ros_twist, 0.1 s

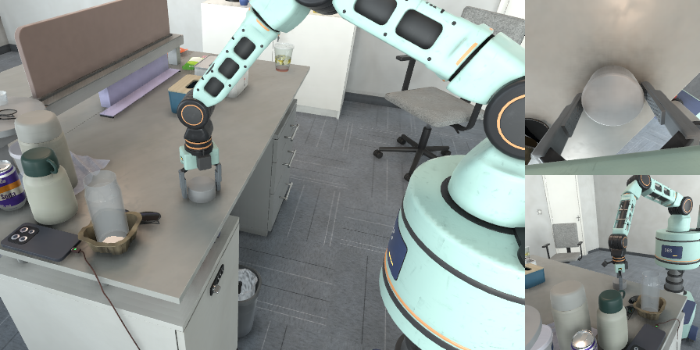R 640 -119 18, 0 0 -100, -75 -66 0, 80. Camera 295 615 613, 20 -80 -56, -96 -27 5

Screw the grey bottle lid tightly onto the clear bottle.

twist: {linear: {x: -0.001, y: 0.000, z: -0.006}, angular: {x: 0.00, y: 0.00, z: 0.00}}
gripper: {position: 0.080}
